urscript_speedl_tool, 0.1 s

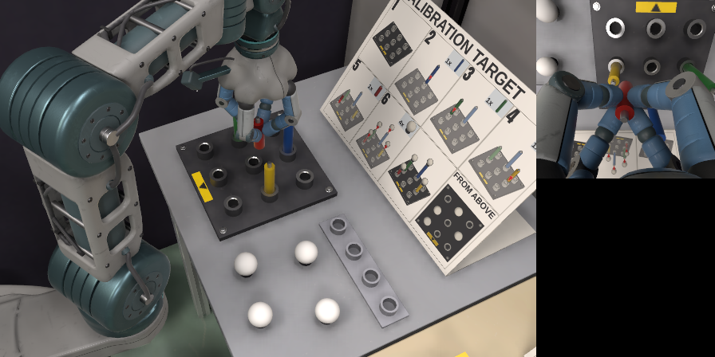R -17 641 591, 0 100 0, 34 0 94, 11, tips 0 -17 153, 16 0 153, 0 13 152, -14 0 153. Base. Camera 823, 0 80 61, 100 1 0

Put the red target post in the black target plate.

speedl(in_tool([0.174, 0.069, 0.011, 0.00, 0.00, 0.00]), a=5)
rq_move(255)
set_thumb([0.000, 0.000, 0.000])
set_index([0.000, 0.000, 0.000])
set_middle([0.000, 0.000, 0.000])
set_ring([0.000, 0.000, 0.000])
set_base([0.000, 0.000, 0.00])
